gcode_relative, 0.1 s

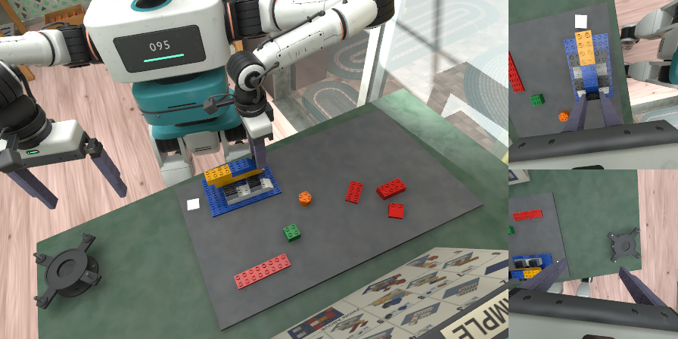R 494 -155 237, 0 0 -100, 0 -100 0, 128. L 352 191 99, 0 0 -100, -98 -22 0, 30. Base. Camera 896 177 718, -64 0 -77, 13 99 -10

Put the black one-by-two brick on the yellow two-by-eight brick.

T2 G91 G1 X0.0 Y0.0 Z1.1 A0.0 B0.0 C0.0 S45.5
